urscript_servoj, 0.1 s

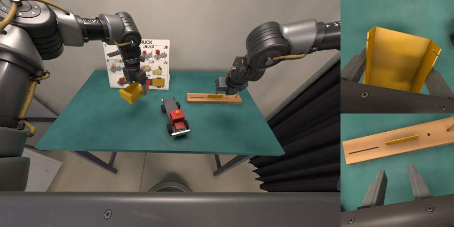R joints 120 34 -118 121 -69 -13 -6, 561 -255 154, 49 -6 -87, -2 -100 6, 36. L joints 112 12 -121 74 -73 28 -64, 613 177 121, -2 3 -100, -56 -83 -2, 83. Torso joints 703. Base. Head 0 52. Camera 126 0 532, 62 0 -79, 0 -100 0
servoj([2.0991, 0.5936, -2.0566, 2.1118, -1.2094, -0.2325, -0.0991]) # right
rq_move(171) # right
servoj([1.9503, 0.2011, -2.1143, 1.2839, -1.2731, 0.4851, -1.1167]) # left
rq_move(62) # left
set_torso([0.703])
set_base([0.000, 0.000, 0.0000])
set_head([0.0023, 0.9058])

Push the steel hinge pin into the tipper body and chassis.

servoj([2.0843, 0.6768, -2.0852, 2.1375, -1.1988, -0.3617, -0.1161]) # right
servoj([1.9430, 0.1739, -2.0944, 1.2770, -1.2823, 0.4873, -0.9546]) # left
rq_move(85) # left
set_torso([0.706])
